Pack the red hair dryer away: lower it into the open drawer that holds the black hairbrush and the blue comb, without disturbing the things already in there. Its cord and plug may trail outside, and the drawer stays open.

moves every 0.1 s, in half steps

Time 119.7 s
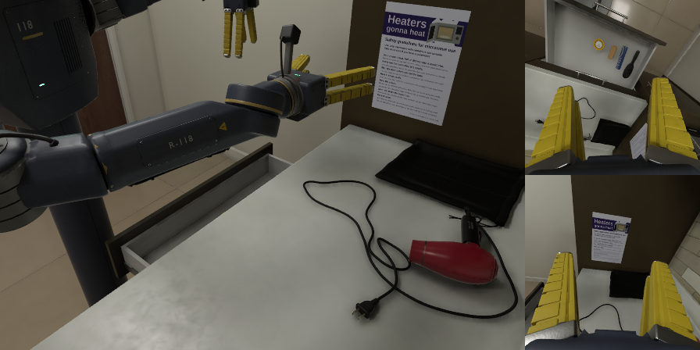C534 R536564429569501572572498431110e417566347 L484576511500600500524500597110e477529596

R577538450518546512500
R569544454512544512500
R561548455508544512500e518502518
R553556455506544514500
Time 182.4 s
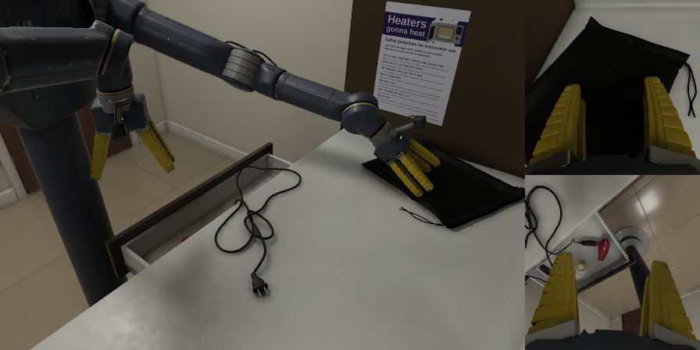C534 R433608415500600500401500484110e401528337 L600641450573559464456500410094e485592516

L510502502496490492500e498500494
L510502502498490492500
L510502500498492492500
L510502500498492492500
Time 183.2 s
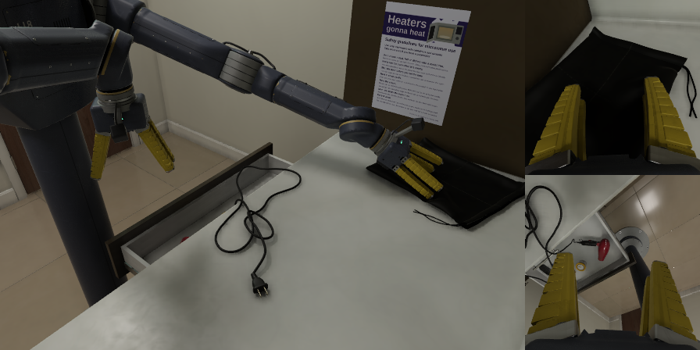C534 R433608415500600500401500484110e401528337 L604640450582549471467500406094e484592512

L506502502500494496500
L506502502500496496500
L504502502
L502502502500498498500
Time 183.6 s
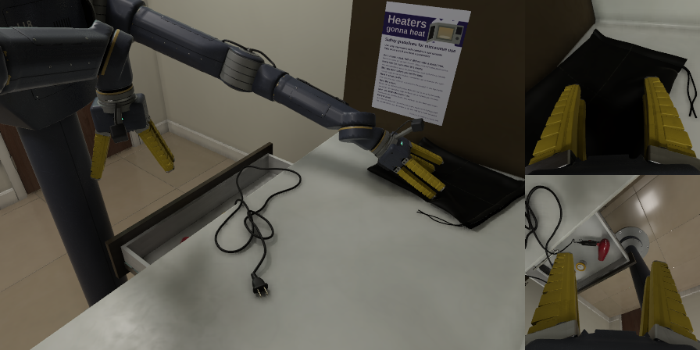C534 R433608415500600500401500484110e401528337 L605640450584547473469500405094e484590510

hold
hold
hold
hold
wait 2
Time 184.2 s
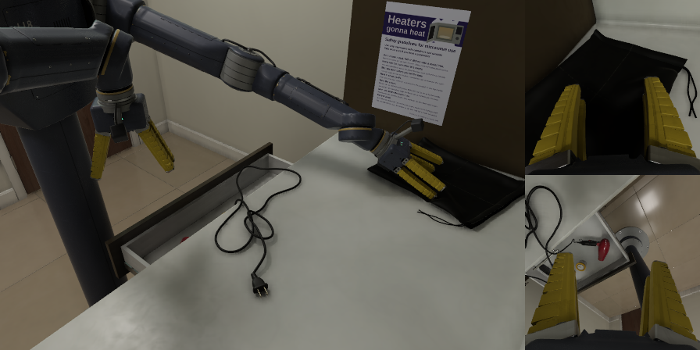C534 R433608415500600500401500484110e401528337 L605640450584546473470500405094e484589510

hold
hold
hold
L500490500
L498478500
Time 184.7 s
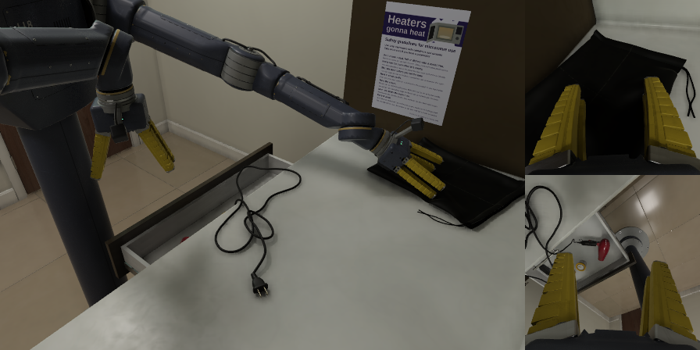C534 R433608415500600500401500484110e401528337 L605639450584546473470500405094e485589511

L498470502e517476534
L494474500502502502500
L492480500502506506500
L492482500502508508500
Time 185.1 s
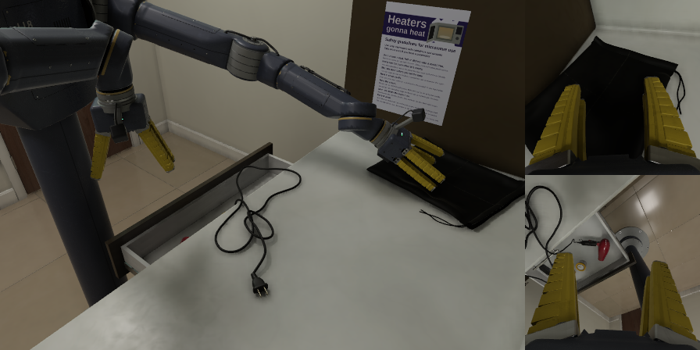C534 R433608415500600500401500484110e401528337 L604634450583549472468500405094e488585517

L492488502504508508500e513472522
L490490498504510510500
L490492500504512512500
L488494500504512512500
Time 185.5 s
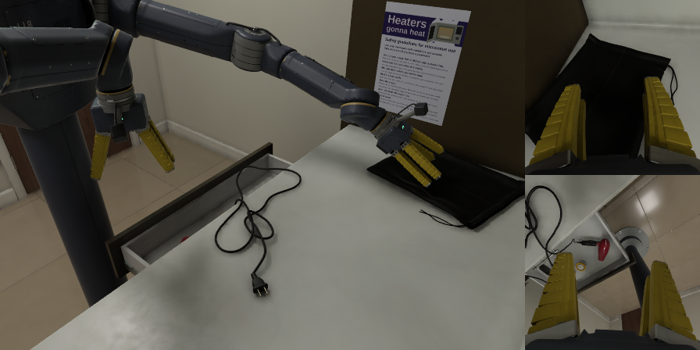C534 R433608415500600500401500484110e401528337 L602632451577555468461501408094e490579521

L488498498506512512500
L488502498506512512500
L490504500504512510500
L492506502504510510500
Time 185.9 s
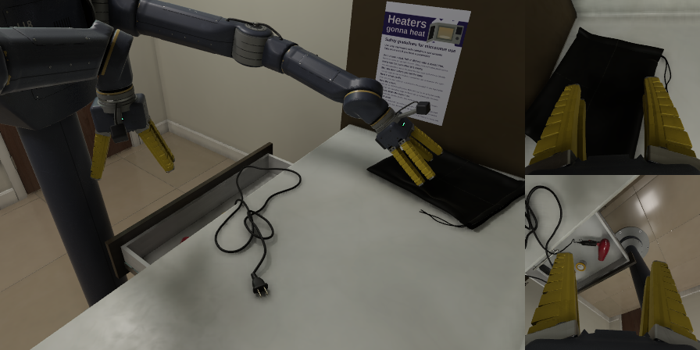C534 R433608415500600500401500484110e401528337 L599632450569562464453501412094e491577523

L492510500504510510500
L492512498502508508500
L492516498502506504500
L494516498502504502500
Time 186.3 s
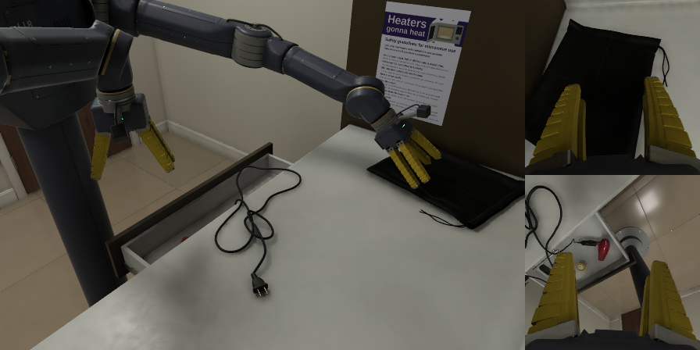C534 R433608415500600500401500484110e401528337 L598635450564566461448501415094e491577522

L494520498500502502500
L496522500
L500518500
L500510500
